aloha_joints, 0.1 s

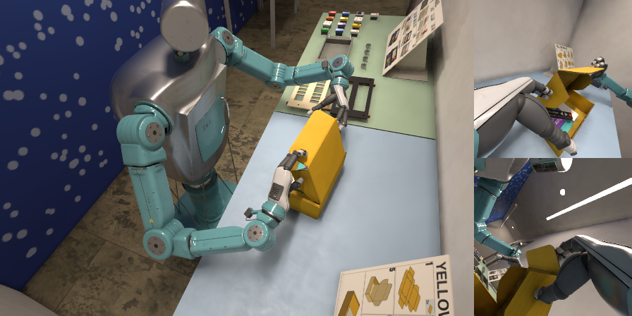R joints 27 34 -14 102 139 -55 -97, 492 -118 984, 36 88 -29, -13 36 93, 71, tips 14 4 124, 21 90 125, 4 90 125. L joints 47 30 -14 89 97 -86 11, 503 142 935, -51 -68 -53, -80 60 0, 96, tips 15 12 123, 22 -108 124, 4 -106 125. Torso joints 227. Base. Camera 577 -598 1590, -33 57 -75, 91 39 -11
[0.812, 0.527, -0.251, 1.551, 1.689, -1.505, 0.186, 1.00, 0.015, 0.012, 0.123, 0.022, -0.108, 0.124, 0.004, -0.106, 0.125, 0.465, 0.597, -0.238, 1.788, 2.434, -0.955, -1.688, 0.74, 0.014, 0.004, 0.124, 0.021, 0.090, 0.125, 0.004, 0.090, 0.125, 0.227, 0.000, 0.000, 0.000]

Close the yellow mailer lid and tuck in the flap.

[0.800, 0.529, -0.252, 1.562, 1.690, -1.504, 0.186, 1.00, 0.015, 0.012, 0.123, 0.022, -0.107, 0.123, 0.004, -0.106, 0.125, 0.444, 0.583, -0.224, 1.790, 2.427, -0.982, -1.738, 0.72, 0.014, 0.003, 0.123, 0.021, 0.087, 0.126, 0.004, 0.091, 0.125, 0.227, 0.000, 0.000, 0.000]
